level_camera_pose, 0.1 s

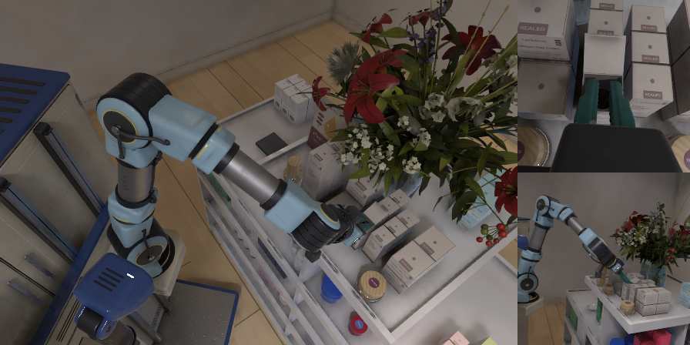R 246 716 392, 60 69 40, 54 2 -84, 10. Camera 809, 0 80 60, 100 0 0
R561679348560569540554502416010

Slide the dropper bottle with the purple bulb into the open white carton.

R562679348560569540554501416008
